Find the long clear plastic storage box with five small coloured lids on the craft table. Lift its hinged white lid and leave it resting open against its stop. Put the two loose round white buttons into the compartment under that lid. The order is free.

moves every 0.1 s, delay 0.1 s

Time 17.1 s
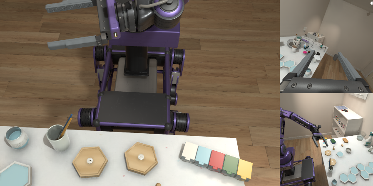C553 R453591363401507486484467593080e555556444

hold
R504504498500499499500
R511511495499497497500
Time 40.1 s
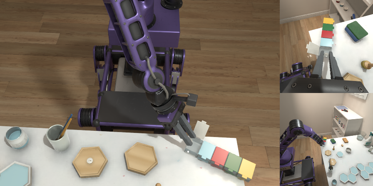C553 R540679342552581473454500411017e477557404

R511509497
R508509498500501500500
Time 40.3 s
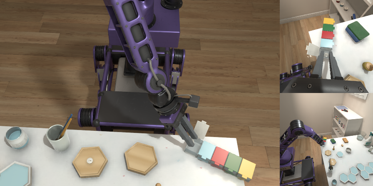C553 R542681341552581473453500412017e478559402

R504510499
R501510500
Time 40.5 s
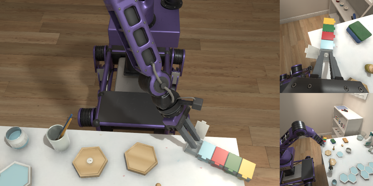C553 R544683341552581472453500412017e477561400

R501511500
R501510499500500500515
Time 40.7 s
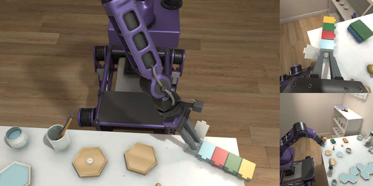C553 R544685341552581472452500412017e476563398

R500506499500500500504
hold
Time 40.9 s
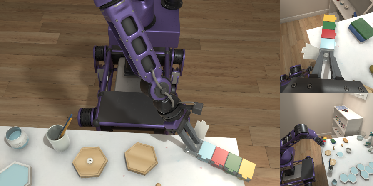C553 R544687340552581472452500412023e474565397

hold
hold
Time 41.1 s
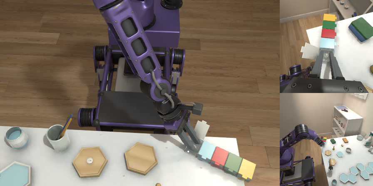C553 R544688341552581472452500412021e474566396

hold
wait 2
R499488500
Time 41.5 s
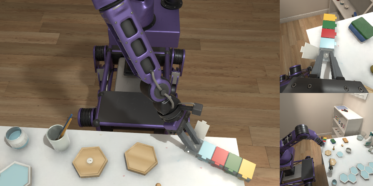C553 R544688341552581472452500412021e474566396

R497477501500501500500
R491473501499504499500
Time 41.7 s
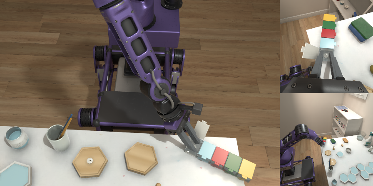C553 R544686340552581472452500412021e475564398

R483476500499508498500
R473483499499512498500
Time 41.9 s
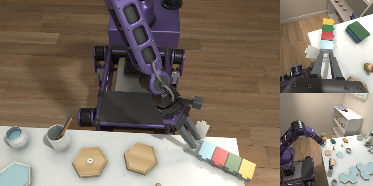C553 R543680341551580470450500413021e476559402

R468492499498515498512
R464496499498516497500
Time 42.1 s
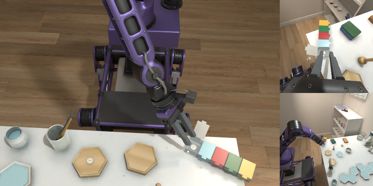C553 R537676341550579465443500418021e471556407

R463495498498516497500
R464494498497517497500
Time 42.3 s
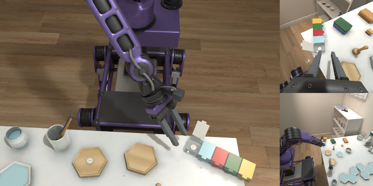C553 R529675340546578458433500426033e455562410

R464495497496517497500
R465496497496517498500
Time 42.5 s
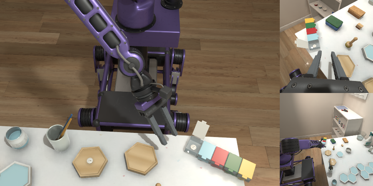C553 R521673340542576451424500435033e441570415

R465497497497517498500
R465498498497517498500
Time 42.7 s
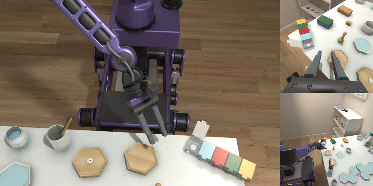C553 R513672339536574443416500446033e432576421

R465501498496517498500
R465502498496517499500
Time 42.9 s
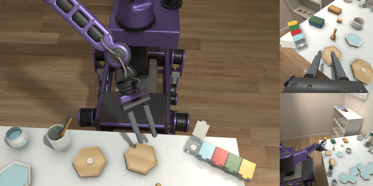C553 R505672339530572437410500457033e426581425

R464503498496517499500e481525516
R464504498496517500500e483526514
